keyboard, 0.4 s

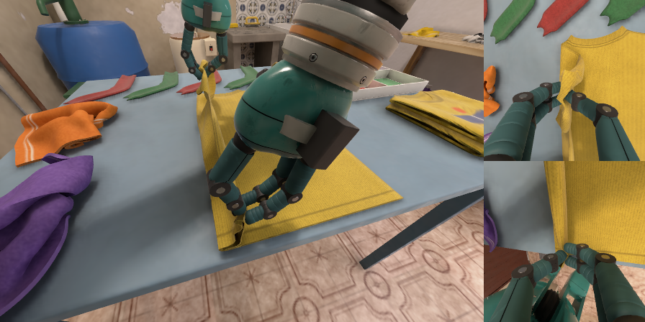R 2 173 110, -34 94 -10, 90 35 25, 0, tips 0 -5 143, 12 7 145, -12 7 145. L -91 123 442, -24 95 19, 96 21 16, 0, tips 0 7 143, 12 -7 146, -12 -7 146. Base. Head 14 43. Camera 227, 0 68 73, 100 0 0

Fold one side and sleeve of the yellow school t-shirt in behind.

R> a7 r4 l2 L> a27 r10 s8 k1 q5 l1
